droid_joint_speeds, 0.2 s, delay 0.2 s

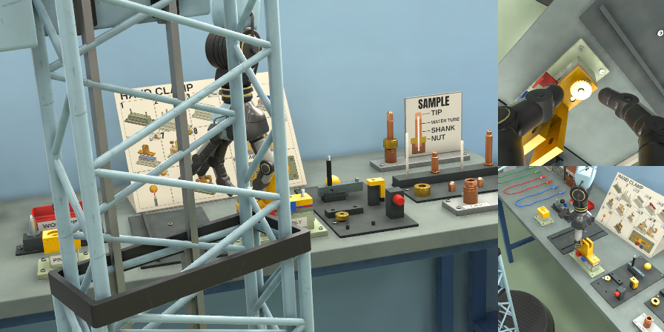R joints 62 65 3 126 14 -11 -96, 283 -366 110, 0 0 -100, 93 38 0, 40, tips 0 -32 176, 30 125 157, 0 31 178, -30 124 157. Torso joints 899. Camera -952 478 585, 79 -55 -28, -59 -81 -7

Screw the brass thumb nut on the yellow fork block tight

[-0.01, 0.00, 0.00, 0.00, 0.00, 0.00, 0.00, 0.74, 0.000, 0.000, 0.000, 0.000, 0.000, 0.000, 0.000, 0.000, 0.000, 0.000, 0.000, 0.000, 0.000]
